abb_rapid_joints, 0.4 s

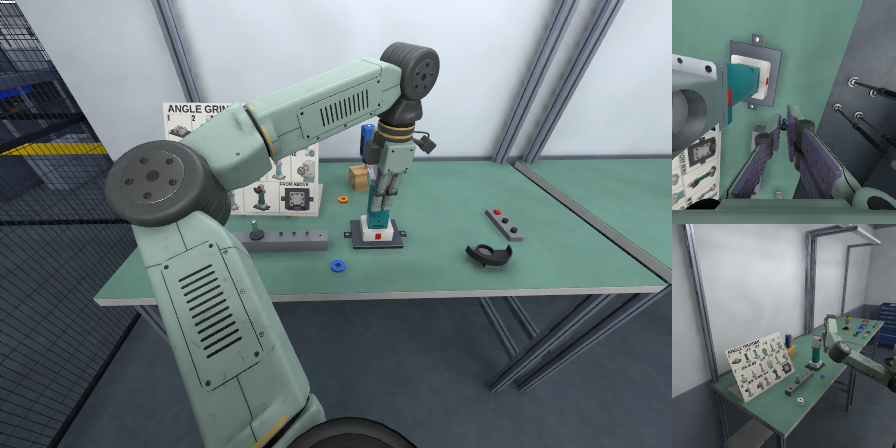R joints -52 117 72 96 65 103 18, 699 -17 184, 6 5 -100, -93 -35 -7, 8. Torso joints 621. Base. Head 9 39. Camera 241 13 482, 77 12 -63, 15 -99 0
MoveAbsJ [-51.5,116.7,71.9,96.4,65.3,103.2,17.8], vmax, fine, tool0;
g_MoveTo 7.8;
Set_torso [620.7];
Set_base [0.0,0.0,0.0];
Set_head [8.5,38.9];

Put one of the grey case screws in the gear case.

MoveAbsJ [-33.4,122.6,78.7,74.9,66.6,109.8,21.1], vmax, fine, tool0;
g_MoveTo 6.7;
Set_base [0.2,-0.2,0.0];
